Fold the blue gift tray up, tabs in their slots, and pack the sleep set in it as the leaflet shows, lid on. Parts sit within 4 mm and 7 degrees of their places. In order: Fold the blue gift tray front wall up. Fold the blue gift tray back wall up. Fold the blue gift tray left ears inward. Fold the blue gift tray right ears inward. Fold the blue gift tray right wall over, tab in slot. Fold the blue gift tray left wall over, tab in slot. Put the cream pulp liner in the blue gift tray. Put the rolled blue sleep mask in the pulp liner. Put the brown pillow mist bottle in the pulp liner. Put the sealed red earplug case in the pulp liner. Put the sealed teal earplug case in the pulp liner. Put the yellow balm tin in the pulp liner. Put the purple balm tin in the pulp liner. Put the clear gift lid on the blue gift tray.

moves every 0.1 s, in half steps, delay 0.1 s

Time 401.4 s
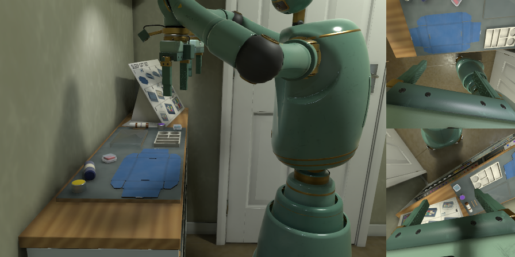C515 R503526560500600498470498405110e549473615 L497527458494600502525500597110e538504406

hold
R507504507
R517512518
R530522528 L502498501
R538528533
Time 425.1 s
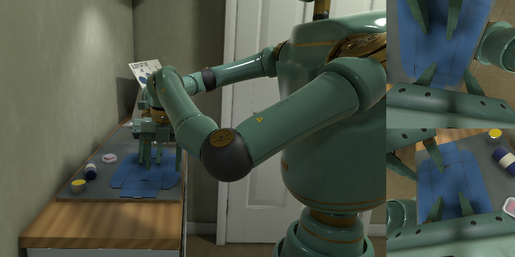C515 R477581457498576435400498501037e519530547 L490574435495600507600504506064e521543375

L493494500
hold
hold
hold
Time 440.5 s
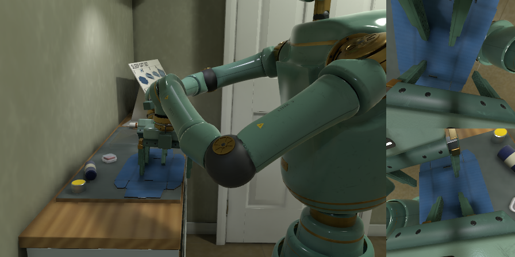C515 R481581457498576435400498501036e520531549 L491579437495600507600504504110e522546377

R506530499
hold
hold
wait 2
L495496497501500510500
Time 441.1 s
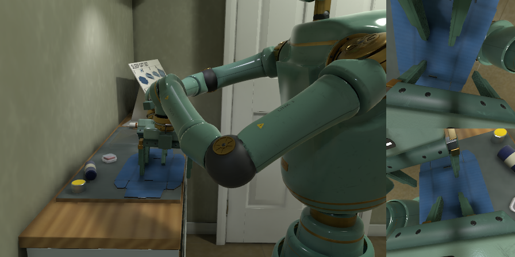C515 R481581457498575434400498501036e520531549 L491579437495600507600504504110e522546377

L493494496501500522500
L495492497500500526500
L496492500501502524500
L496496500500502514500e513516499
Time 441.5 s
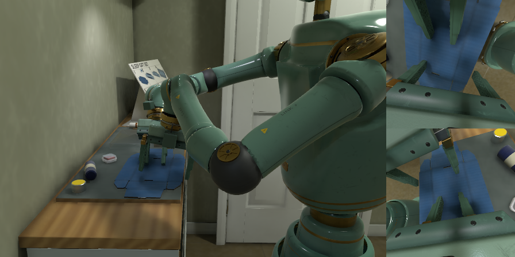C515 R481581457498575434400498501036e520531549 L491578436480598507598520504110e524548375

L494500498500500504500
hold
hold
hold
L496500500
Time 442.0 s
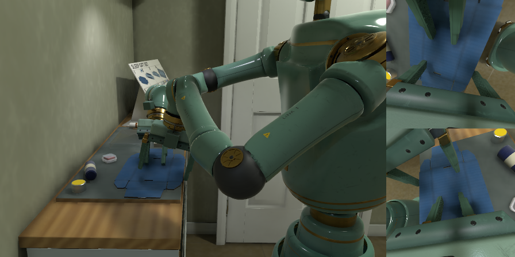C515 R481581457498575434400498501036e520531549 L490578436476597507597524503110e526550375

L493500500
L491500499499498502500
L490500501
L490498501
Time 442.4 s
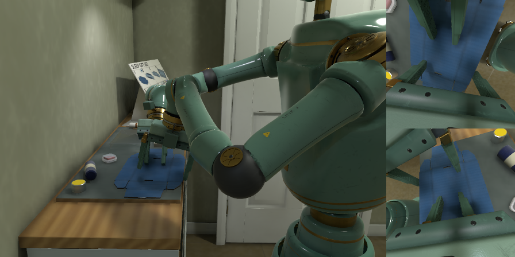C515 R481581457498575434400498501036e520531549 L490578436476597507597524503110e526550375

L491494499501500503500
L491490499500500507500
L491488499501498510500
L491486499501498513500
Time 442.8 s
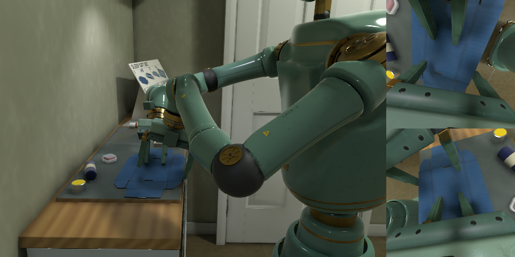C515 R481581457498575434400498501036e520531549 L490577436474596507597526503110e525550375

L490486501501500513500
L490486501500500512500
L488484500500498512500
L488486500501498510500
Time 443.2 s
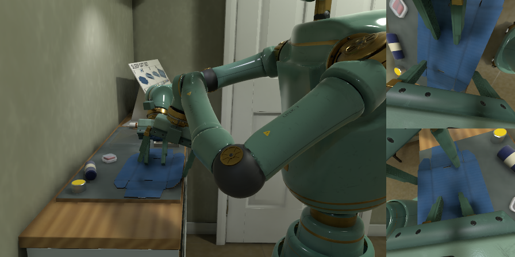C515 R481581457498575434400498501036e520531549 L490574436467594507594533503110e526549374

R506530499 L491492499
R506532499
L493498500
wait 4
L490494501
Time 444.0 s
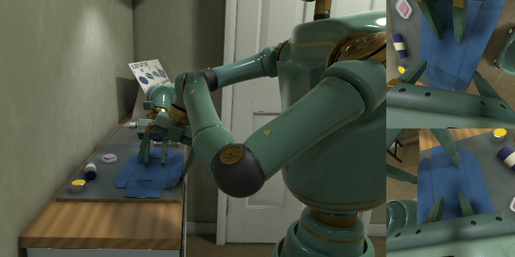C515 R481581457498575434400498501036e520531549 L489573436465593507593535503110e525549374

L487490501502498504500
L485488502
L483490501
L483490501
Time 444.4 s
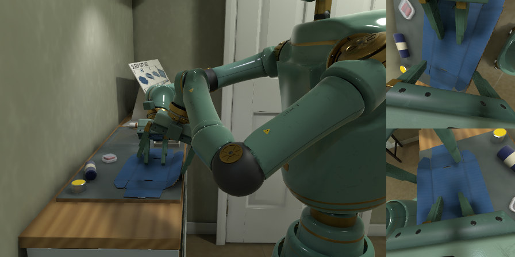C515 R481581457498575434400498501036e520531549 L489572436464593507593536503110e525548374

L483492501
L480494502
L480494502
L480494502
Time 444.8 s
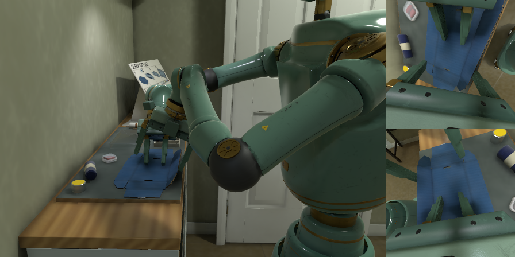C515 R481581457498575434400498501036e520531549 L487570436465593507594535503110e524546374

L481496500501498503500
L481498500502498501500
L479498499501498498500
L479500499499498497500
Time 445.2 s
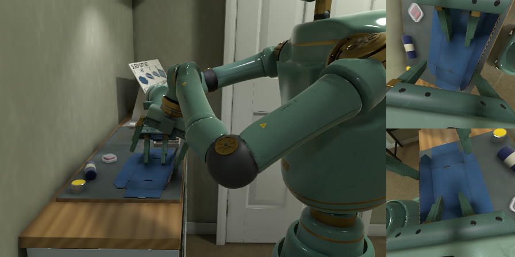C515 R481581457498575434400498501036e520531549 L485568436465593507594535504110e523545375

L481502500500500496500
L483504501500500493500
L483504501500500493500
L483506501500498493500
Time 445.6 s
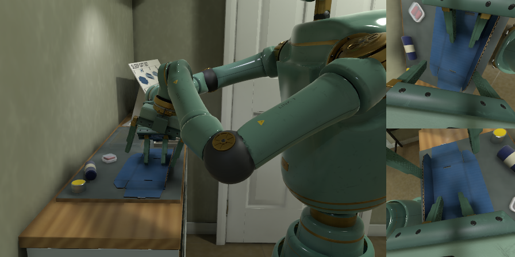C515 R481581457498575434400498501036e520531549 L482568436470595507596529504110e521544377

L483506501502498494500
L486506500500500496500
L488506500499500497500
L488504500499500497500
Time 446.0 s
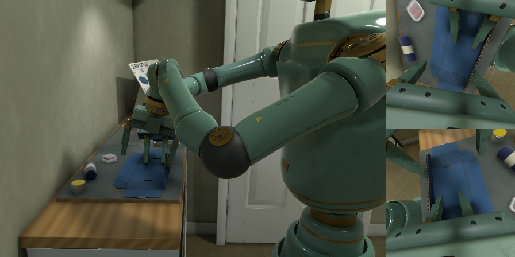C515 R481581457498575434400498501036e520531549 L479569436476597507597523504110e520542379

hold
L493502500500498500500
hold
L496502500
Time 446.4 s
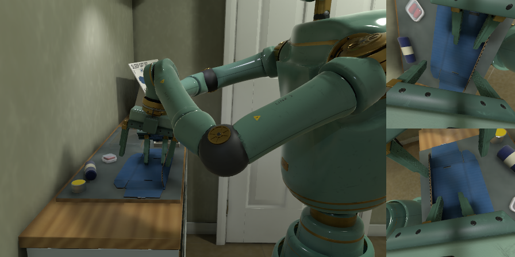C515 R481581457498575434400498501036e520531549 L478569437479597507598521504110e520542379

hold
hold
L501494498501500498500
L506488494500500493500
L505490489500500488500
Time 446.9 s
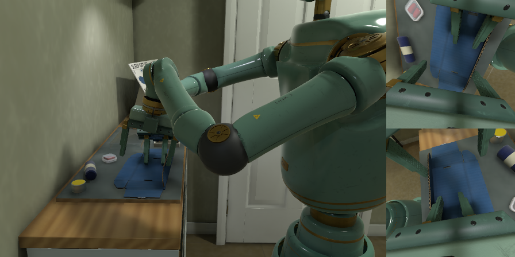C515 R481581457498575434400498501036e520531549 L479568436480598507598520504110e519541379

L503492481501500487500
L500494469501500484500e498488485
L495494459500500481500
L492498457500500481500e494474475
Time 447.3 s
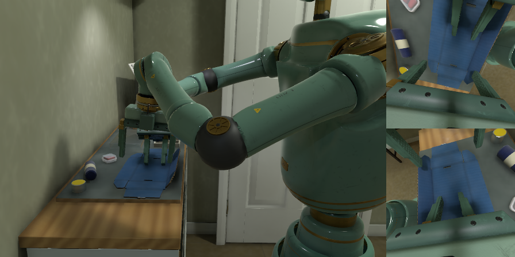C515 R481581457498575434400498501036e520531549 L480566431491599507600509504110e518538376

L488502455500500481500
L487504449500500481500
L486506447499500483500
L485512445499500483500
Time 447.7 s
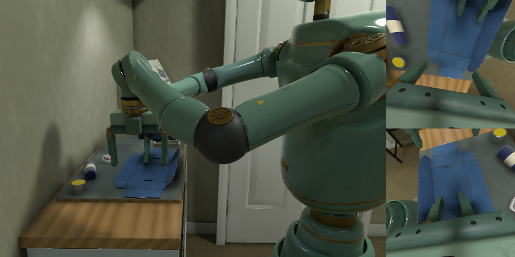C515 R481581457498575434400498501036e520531550 L477565420505600507600494503110e518533371

L483514444499500483500e500480486
L481518443498498485500
L481520448500498486500
L482520453500500488500
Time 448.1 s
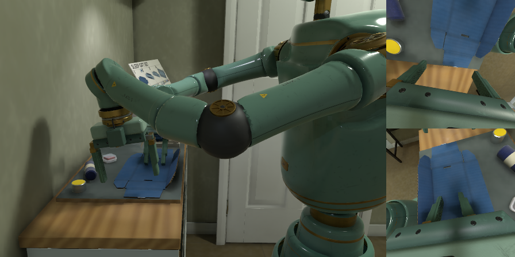C515 R481581457498575434400498501036e520531549 L473568408518598507598482504110e518529368

L484516462498500492500
L491510477499500494500
hold
hold
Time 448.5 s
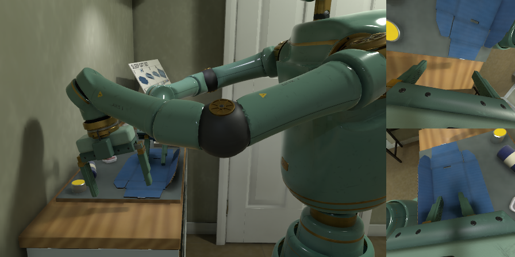C515 R481581457498575434400498501036e520531549 L471571401524597507597476504110e517529369

hold
R506530499
R506524499
R506518499504498500492
R506514499
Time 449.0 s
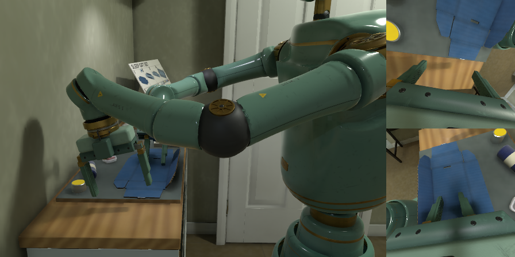C515 R481581457498575434400498501036e520531549 L471571402524597506597476504110e517529369

R503512499
R501512498503500499500
R501510498503500499492
hold
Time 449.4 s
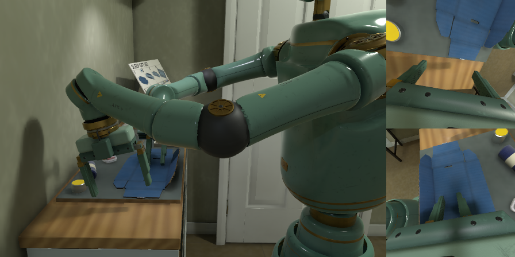C515 R481581457498576435400498501029e520530549 L471571402524597506597476504110e517529368

R499510497
R500510496
R501508491
R501508487
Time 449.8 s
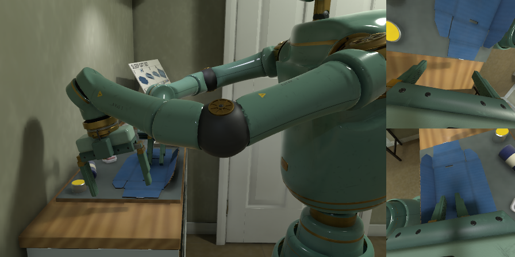C515 R481581457498576436400498501021e520530549 L471571402524597506597476504110e517529369

R501510484
R501510479
R501508477
R501510472
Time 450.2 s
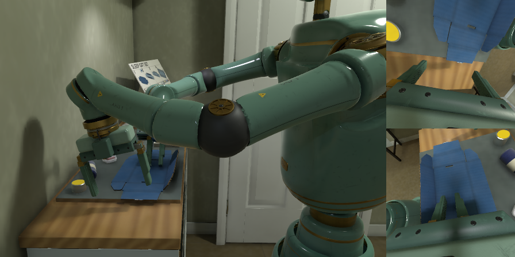C515 R481581454498577436400498501021e519530547 L471571402524597506597476504110e517529369

R501510468
R501508468
R501508465
R500508462
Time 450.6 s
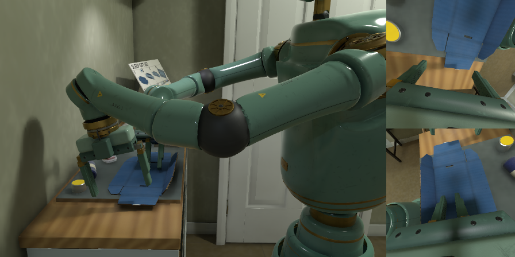C515 R481581448498577436400498501021e517531542 L471571402524597506597476504110e517529369

R501508461
R501508461
R500506462
R500506462
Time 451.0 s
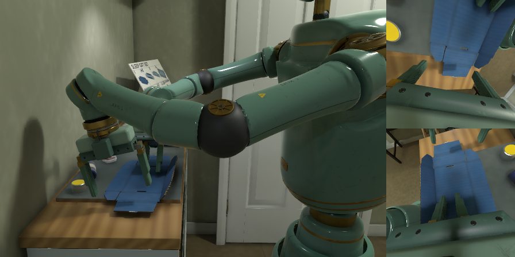C515 R481581440498577436400498501021e515531536 L471571402524597506597476504110e517529369

R501508465
R501506468
R500506469
R499508471
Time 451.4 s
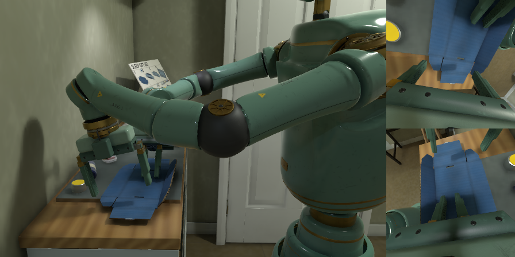C515 R481581433498577436400499501021e513531530 L471571402524597506597476504110e517529369

R501508472
R501508477
R501508479
R499506483
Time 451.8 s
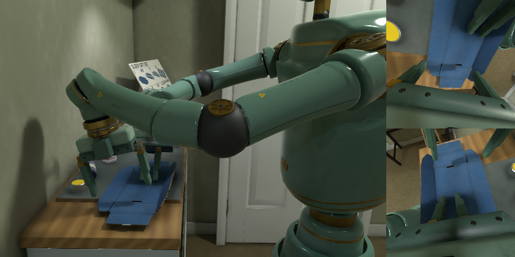C515 R480581429498577436400498501021e513531525 L471571402524597506597476504110e517529369

R501506487
R502506489
R501508491
hold
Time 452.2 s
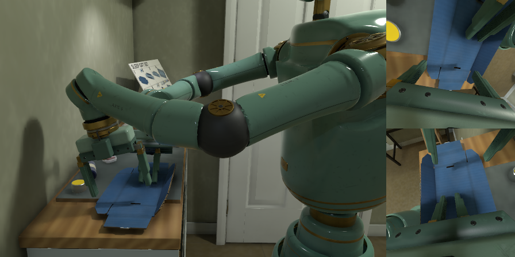C515 R480581426498577436400498501021e512531523 L471571402524597506597476504110e517529369

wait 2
R502510497
R502516497
R502520497
R502524497
R502526497
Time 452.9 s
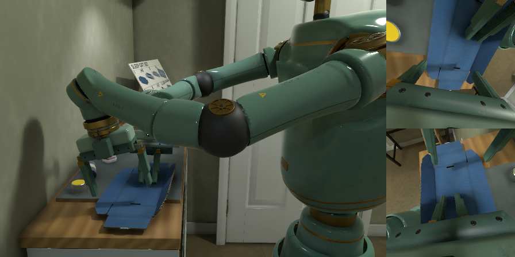C515 R480581426498576435400498501021e512531522 L471571402524597506597476504110e517529369

R502528497
hold
R502530497
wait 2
L491510499501504506500
L487520499500508512500
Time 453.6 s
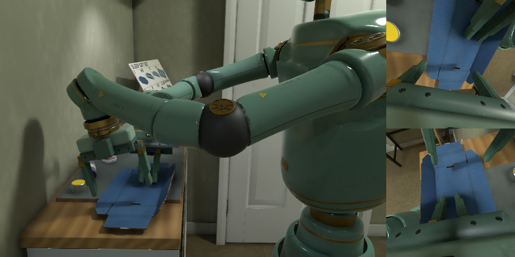C515 R480581426498576434400498501021e513532523 L471571402524597506597476504110e517529369

L492524497499506513500
L498522499501502513500
L501520498501500510500
L500514500
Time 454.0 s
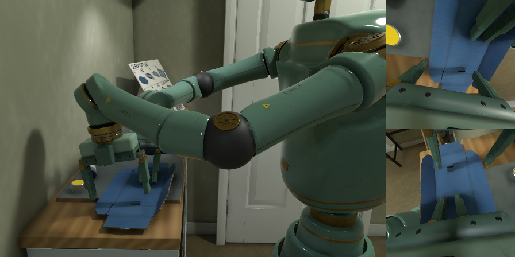C515 R480581426498575434400498501021e513532523 L470576402515599506599485500110e520535367

L500508500501500503500
hold
hold
hold
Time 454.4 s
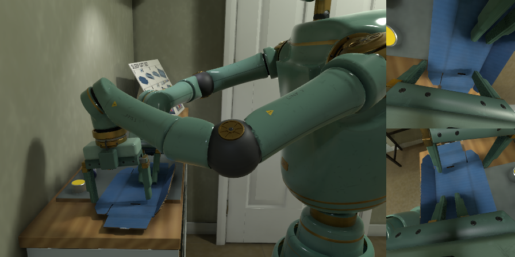C515 R480581426498575434400498501021e513532523 L470578402512599506599488500110e521537366

hold
L498502499
L498504499
hold
L497504498
hold
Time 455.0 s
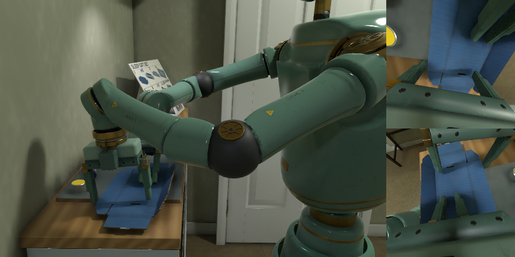C515 R480581426498575434400498501021e513532523 L470578402512599506599488500110e521537366

L498504499
hold
L498504499
hold
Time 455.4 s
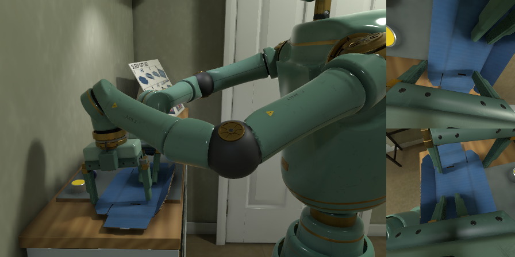C515 R480581426498575434400498501021e513532523 L470578402512599506599488500110e521537366

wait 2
L499502497
L503502499
L506500499499498497500
L504500498500498496500
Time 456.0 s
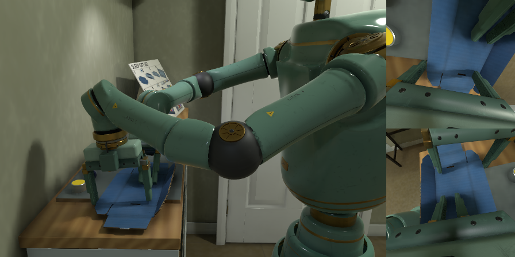C515 R480581426498575434400498501021e513532523 L471578402512599506599488500110e522537366

R501530498 L504498498500500493500
L504492498500500488500
L503488499499500483500
L503486499500500481500
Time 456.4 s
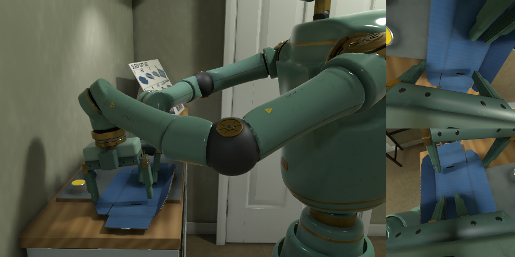C515 R481581426499575434400498500021e513532523 L471577402516598506599484501110e521535367

L504484500499500483500
L504484500499502483500
L503484502501502484500
L505484503500500486500
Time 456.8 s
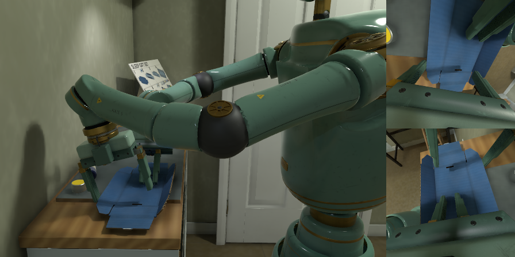C515 R481581426499575434400498500021e513532523 L471573401529596505596471502110e517529371

L505488503500502488500
hold
hold
hold
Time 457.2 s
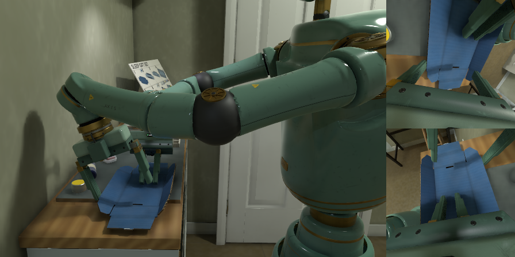C515 R481581426499575434400498500021e513532523 L471571401535593504594465502110e515526373

L502494504504500498500
L504490505504498498500
L505490503e499486490
L506490502
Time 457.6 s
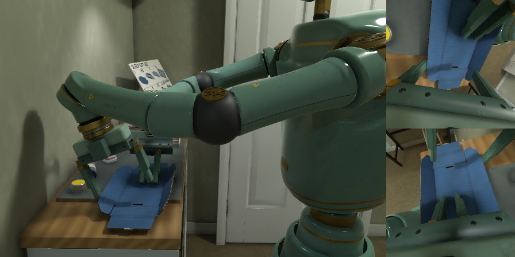C515 R481581426499575434400498500021e513532523 L472570401535593505593465503110e515525373

L508490503
L510492504e501486487
L512494503
L513496501
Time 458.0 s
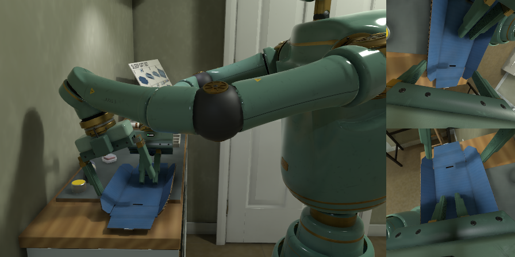C515 R481581426499575434400498500021e513532523 L473568401535593506594465503110e515522370

L516498501
L519498500
L522498499
L520500498501502498500
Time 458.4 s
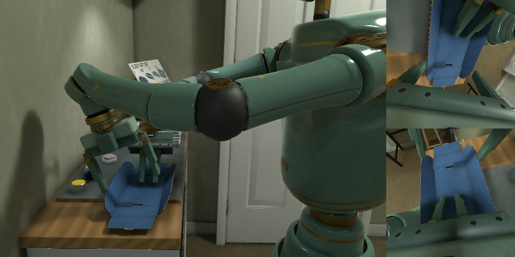C515 R481581426499575434400498500021e513532523 L476566401534594506594466503110e516521366

L520504498501500503500
L521506501501500506500
L521508501501500506500
L521510501502500504500
